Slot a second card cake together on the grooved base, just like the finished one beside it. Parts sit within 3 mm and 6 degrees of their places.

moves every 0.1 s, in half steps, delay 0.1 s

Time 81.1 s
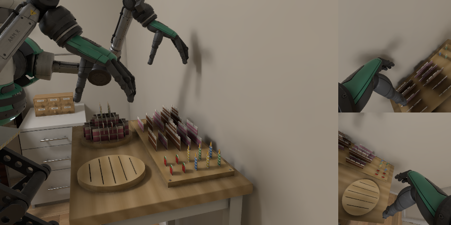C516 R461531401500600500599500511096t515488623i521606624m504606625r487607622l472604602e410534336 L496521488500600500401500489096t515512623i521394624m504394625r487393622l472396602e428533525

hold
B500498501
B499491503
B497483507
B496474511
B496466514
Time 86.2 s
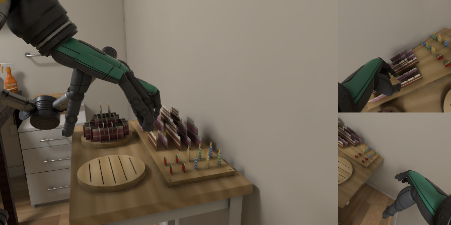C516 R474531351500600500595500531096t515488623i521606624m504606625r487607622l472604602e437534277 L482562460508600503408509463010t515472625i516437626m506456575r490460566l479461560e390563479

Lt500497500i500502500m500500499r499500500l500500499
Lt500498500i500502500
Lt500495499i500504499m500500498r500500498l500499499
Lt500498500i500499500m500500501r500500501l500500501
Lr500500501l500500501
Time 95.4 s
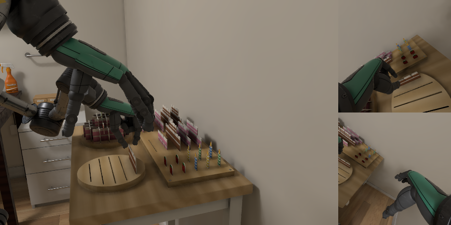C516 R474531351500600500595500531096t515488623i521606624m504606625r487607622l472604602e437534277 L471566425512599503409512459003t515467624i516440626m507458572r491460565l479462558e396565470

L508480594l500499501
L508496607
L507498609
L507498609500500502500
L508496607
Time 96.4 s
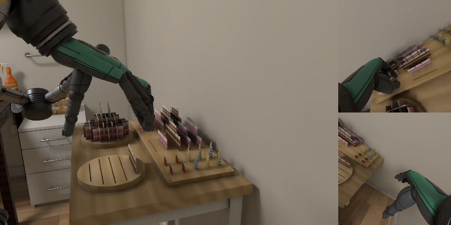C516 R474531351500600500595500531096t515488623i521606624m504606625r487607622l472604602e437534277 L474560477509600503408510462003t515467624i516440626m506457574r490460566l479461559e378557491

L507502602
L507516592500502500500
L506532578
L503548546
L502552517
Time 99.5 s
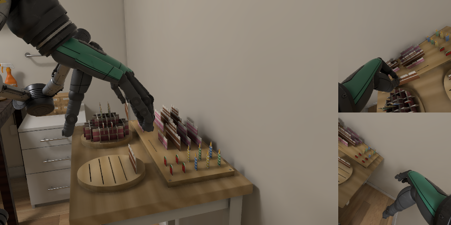C516 R474531351500600500595500531096t515488623i521606624m504606625r487607622l472604602e437534277 L461548463509599507409511461000t515461624i517449626m506456565r490459558l478459552e380554492

L463492395503500503500e544454498
L463494395e550444496
L463494395502500500500e554420498
L463494395e554390498
L464502399500498500500e555386486
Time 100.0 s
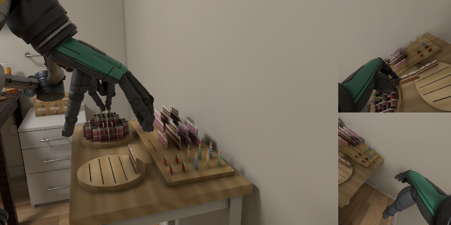C516 R474531351500600500595500531096t515488623i521606624m504606625r487607622l472604602e437534277 L452546436509599510409512461000t515461624i517449626m506456565r490458557l478459552e392542491

L466516401500498502500e557404468
L470534417501498502500e550428461
L481548442e534452469
L489554469e516474485
L495548488e502480499
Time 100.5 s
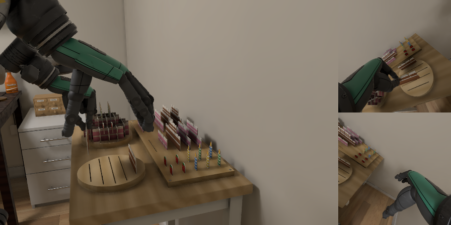C516 R474531351500600500595500531096t515488623i521606624m504606625r487607622l472604602e437534277 L445554415509599512410513459000t515461624i517449626m506456565r490458557l478459552e405519484

L498532500e495482503
Le495490503
L498502500
hold
Lt502491498i500507498r500499500
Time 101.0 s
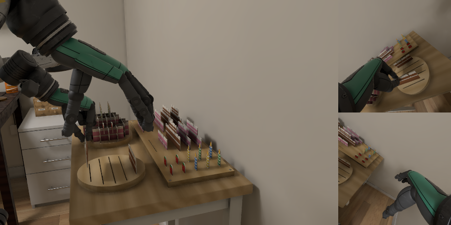C516 R474531351500600500595500531096t515488623i521606624m504606625r487607622l472604602e437534277 L444560414508599511409512459000t515461624i517449626m506456565r490458557l478459552e405516483

L500510500500498500500
L499530498500492500500e509494490
L499540498500490498500e511486486
L500534500e506488491
L500522500e503496497
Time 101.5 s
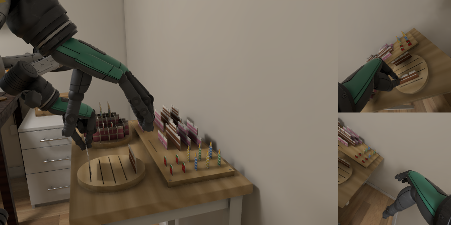C516 R474531351500600500595500531096t515488623i521606624m504606625r487607622l472604602e437534277 L444566414509599512412513455000t515461625i517449625m506456565r490458557l478459552e406515482

Le500496498
L498502500
hold
hold
L501498502498504508500
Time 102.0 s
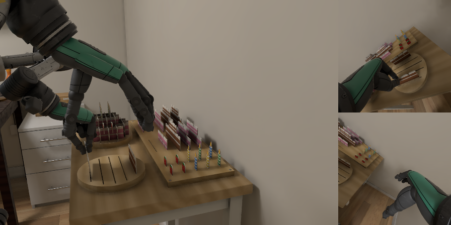C516 R474531351500600500595500531096t515488623i521606624m504606625r487607622l472604602e437534277 L444568414509599512412513455000t515461625i517449625m506456565r490458557l478459552e406514481

L503498505495508511500
hold
hold
L498500500500500502500
hold
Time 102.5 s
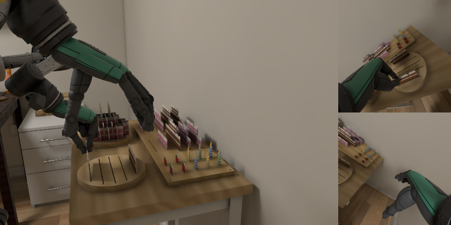C516 R474531351500600500595500531096t515488623i521606624m504606625r487607622l472604602e437534277 L444568415504599510410508458000t515461625i517449625m506456565r490458557l478459552e405514483

L500498500500500500500
L500500500
L499502498
L499506498500502502500
L500506498
L502506500
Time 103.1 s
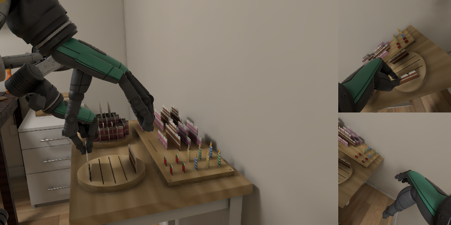C516 R474531351500600500595500531096t515488623i521606624m504606625r487607622l472604602e437534277 L444569414503600509409507458000t515461625i517449625m506456565r490458557l478459552e405515483

L504504501i501505498
L504504501
L504504501
hold
L500502500
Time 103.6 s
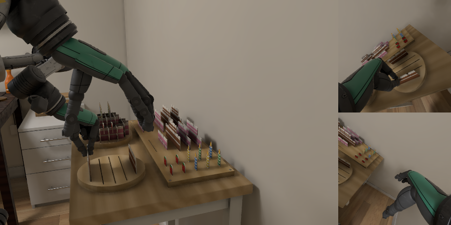C516 R474531351500600500595500531096t515488623i521606624m504606625r487607622l472604602e437534277 L445570414503600509409506459000t515462625i517450625m506456565r490458557l478459552e405515483

L496502499
L496502499
hold
hold
L503500497500500502500
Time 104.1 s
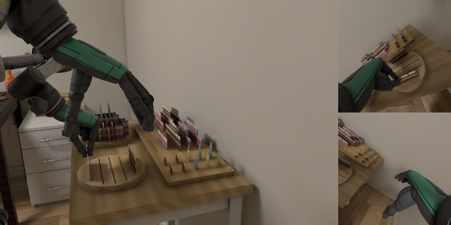C516 R474531351500600500595500531096t515488623i521606624m504606625r487607622l472604602e437534277 L445571414503600509409506459000t515462625i517450625m506456565r490458557l478459552e405516483

L503500495495500503500
L502504499489500502500
L498508508486500497500
L496508509485500494500
L496508507487500495500
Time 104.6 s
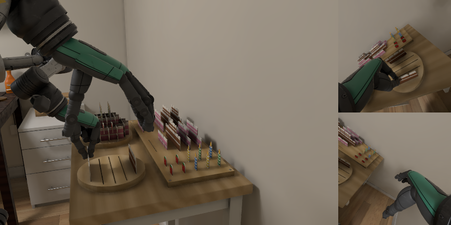C516 R474531351500600500595500531096t515488623i521606624m504606625r487607622l472604602e437534277 L445571414502600503409503458000t515462625i517450625m506456565r490458557l478459552e403517486

L499508506492500498500
L499508504496500499500
hold
hold
hold
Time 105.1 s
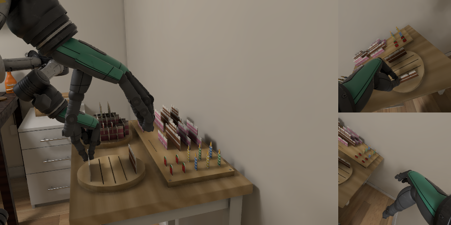C516 R474531351500600500595500531096t515488623i521606624m504606625r487607622l472604602e437534277 L445573415505600496409503458000t515462625i517450625m506456565r490458557l478459552e399520489

Lt501495498i500502499
Lt499500500i500499500
Lt500501500
Lt500501500i500498501
Lt500501500i499496501
Lt500502499i499495501
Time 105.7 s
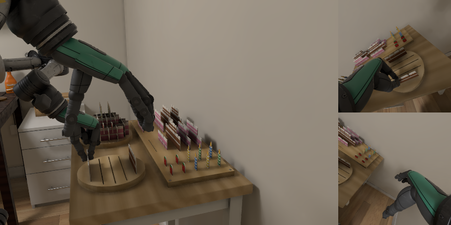C516 R474531351500600500595500531096t515488623i521606624m504606625r487607622l472604602e437534277 L445573415505600497409503458000t515465625i517450625m506456565r490458557l478459552e399520489

L498500500t500507499i498487501m500501504r500501502l500501502
Li498485501m500500506r500501504l500500503
Lt500503500i499493499m500500506l500502505
L500500500t500498500i500499499m500500505l500500503
L500490500t500496500i500502499r500500502l500500502
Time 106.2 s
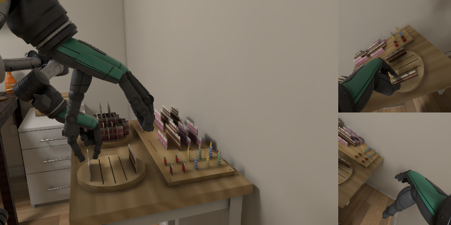C516 R474531351500600500595500531096t515488623i521606624m504606625r487607622l472604602e437534277 L445574415505600497409503458009t515471624i515437626m506456570r490459561l478459555e399520489

L500470500i500501500r500500502l501500502e500480500
L501444502m500500501r500500502e495468503
L503420503r500500502e493462503
L517414516r500500502l500501501e486464505
L537424535502502500500e476470515
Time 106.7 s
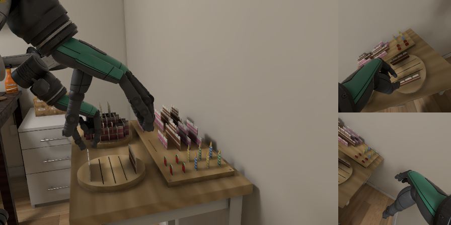C516 R474531351500600500595500531096t515488623i521606624m504606625r487607622l472604602e437534277 L445563415505600496409503458004t515467624i515439626m507457574r490459564l479460558e398514490

L557444555r500501501e468482521
L571464566502502499500r500501501
L578484572503502497500
L579492574503502497500
L579496574
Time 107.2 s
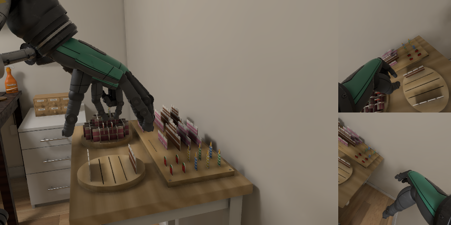C516 R474531351500600500595500531096t515488623i521606624m504606625r487607622l472604602e437534277 L460550430505600498409504460004t515467624i515439626m507457574r490460566l478461559e391511494

L579496572503500497500e495502503
L578498572505502497500
L577496574505502497500
L578502572503502497500
L578510570503500497500e517506490
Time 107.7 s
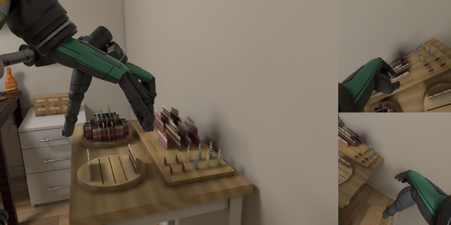C516 R474531351500600500595500531096t515488623i521606624m504606625r487607622l472604602e437534277 L481549449506600501408506461004t515467624i515439626m507457574r490460566l478461559e390512495

L571528564503500497500e517510490
L557548553503502497500e516520492
L539564534503502497500e512526495
L519566517
L505556503
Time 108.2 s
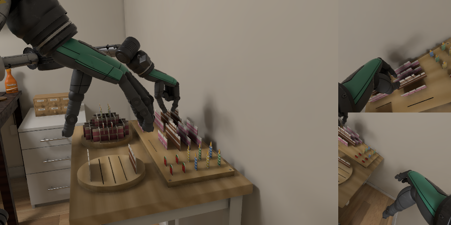C516 R474531351500600500595500531096t515488623i521606624m504606625r487607622l472604602e437534277 L497558464507600503408508463004t515467624i515439626m507457574r490460566l478461559e394516493

L498544500
L499526498
hold
hold
hold
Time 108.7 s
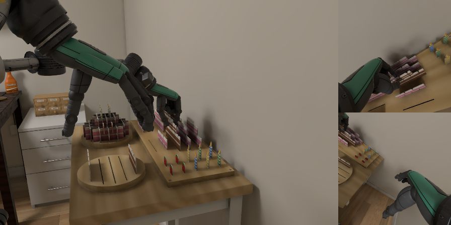C516 R474531351500600500595500531096t515488623i521606624m504606625r487607622l472604602e437534277 L498567465508600503408509463004t515467624i515439626m507457574r490460566l478461559e394520493

Lt500495500i501506500
hold
Lt500495500i501506500
Lt500495500i501506500
L500496500t500495500
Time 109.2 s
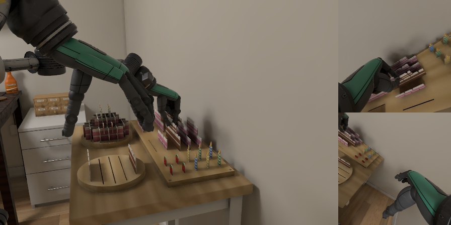C516 R474531351500600500595500531096t515488623i521606624m504606625r487607622l472604602e437534277 L498567465508600503408509463000t515462625i516445626m507457574r490460566l478461559e394520493

L500488500t500499499i500503499
L500478500t501495497i501507497m500500499r500500499l501500499
L500464500t501493497i501508497m500500497r500500497l501499497
L495448495
L488430483t501492498i501506498m500500497r500500497l501500497e500468498
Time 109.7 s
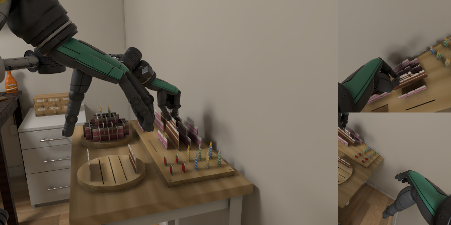C516 R474531351500600500595500531096t515488623i521606624m504606625r487607622l472604602e437534277 L498562465508600503408509462000t515461624i517448625m507457572r490460564l479460557e394519493

L473428465502498500500m500500497r500500497l500500498
L457444440m500500497l500500498
L444464425502498500500t501493498m500500497r500500497l500499498
L437480419502498500500
L435486419502498500500m500500497r500499498l500499498e503482495
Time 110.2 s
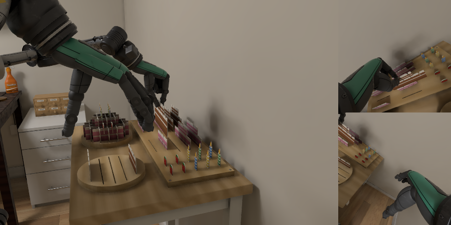C516 R474531351500600500595500531096t515488623i521606624m504606625r487607622l472604602e437534277 L488548451509600504408510461000t515460624i517448625m507456567r490460560l479460554e394512493

L435490417502498500500e511480488
L435490417e516484485
L437492417502498500500m500499499r500499499e524486479
L442496425e526488475
L450502435e524486475
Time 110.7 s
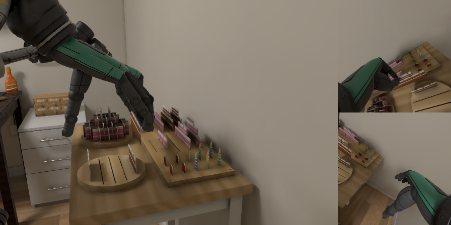C516 R474531351500600500595500531096t515488623i521606624m504606625r487607622l472604602e437534277 L472545430510599507409512460000t515460624i517448625m507456564r490459558l478459552e397508490

L463512450501500502500e521496482
L476524470
L489524485
hold
L500502500
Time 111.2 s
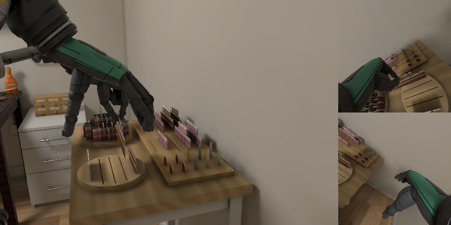C516 R474531351500600500595500531096t515488623i521606624m504606625r487607622l472604602e437534277 L464549421509599507409511460000t515460624i517448625m507455564r490458557l478459552e401508485

hold
hold
L498516500
L497534497500498500500
L497546497
L499544498
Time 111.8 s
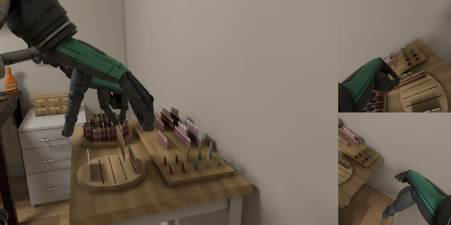C516 R474531351500600500595500531096t515488623i521606624m504606625r487607622l472604602e437534277 L464553421509599507409511459000t515460624i517448625m507455564r490458557l478459552e402510485

L498538500
L498526500
L500514500e500500500
hold
hold
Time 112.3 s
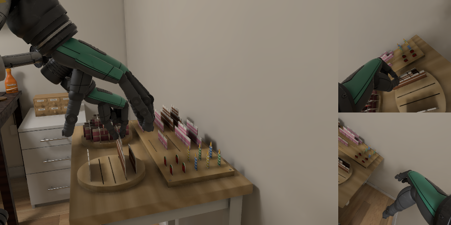C516 R474531351500600500595500531096t515488623i521606624m504606625r487607622l472604602e437534277 L464561420509599507409511459000t515460624i517448625m507455564r490458557l478459552e402513485

hold
L500502500500500502500
L500508500
L500508498
L502506499500498500500
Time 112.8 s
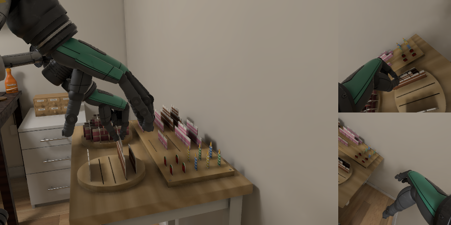C516 R474531351500600500595500531096t515488623i521606624m504606625r487607622l472604602e437534277 L464562420508599507409510459000t515460624i517448625m507455564r490458557l478459552e403513485

L502504500
L502504500
L504502501
L504502501
L500502500
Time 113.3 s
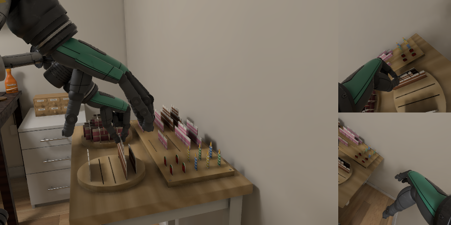C516 R474531351500600500595500531096t515488623i521606624m504606625r487607622l472604602e437534277 L465564421508599507410510458000t515460624i517448625m507455564r490458557l478459552e403514485

L496502499
hold
hold
hold
L499498496
L497500493500500498500
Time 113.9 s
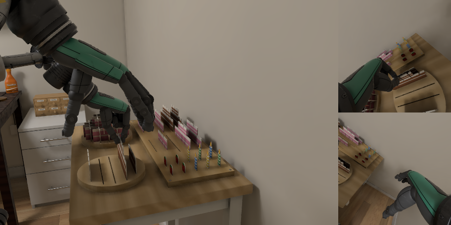C516 R474531351500600500595500531096t515488623i521606624m504606625r487607622l472604602e437534277 L465564420508599507410510458000t515460624i517448625m507455564r490458557l478459552e403514485

L497502497497500497500
L497508505493500496500
L498510508491500496500
L498510508492500498500
L497510505494500499500
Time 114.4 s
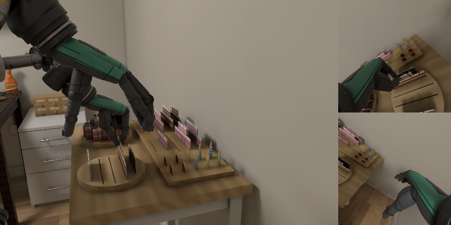C516 R474531351500600500595500531096t515488623i521606624m504606625r487607622l472604602e437534277 L464566421511599503410511458000t515460624i517448625m507455564r490458557l478459552e401516487

L497508503
hold
L500502500
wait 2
Lt501495498i501505498r500499500
Lt500498499i500502499r500499500
Lt500501500i500499500r500501500
Lt500501500i500499500r500501500
Lt500502500i500498500
Lt500503500i500498500
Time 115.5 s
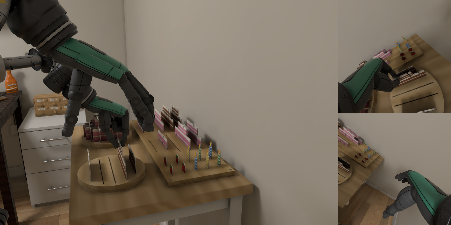C516 R474531351500600500595500531096t515488623i521606624m504606625r487607622l472604602e437534277 L464567421511599501410510458000t515461624i517446626m507455564r490459558l478459552e400517488

Lt500505500i499494500m500500502r500500501l500500501
Lm500501505r500502503
Lm500500504r500501506l501502505
Lm500499504
L500496500m500499503l500500503
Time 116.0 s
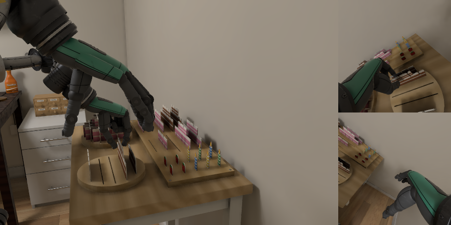C516 R474531351500600500595500531096t515488623i521606624m504606625r487607622l472604602e437534277 L464567421511599501410510458003t515466624i516440625m507456568r490460561l478460554e400517488

L500480500r500500502l500500502
L501460502m499500502r500500502l500500502
L506442518e485472511
L513438540500502500500m500500502l500500501e470470522
L523456569e455484533
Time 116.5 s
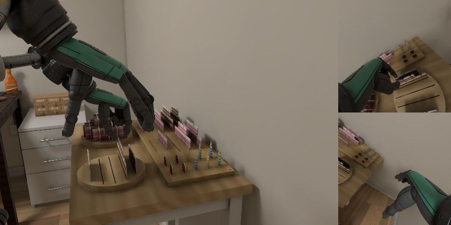C516 R474531351500600500595500531096t515488623i521606624m504606625r487607622l472604602e437534277 L465560422511599501410510458004t515467624i516440625m506455572r490460565l479461559e399514489

L528480591m500501501e449498535
L533492602502500500500m500501501
L533498602502502500500
L533498602
L531498602500502500500
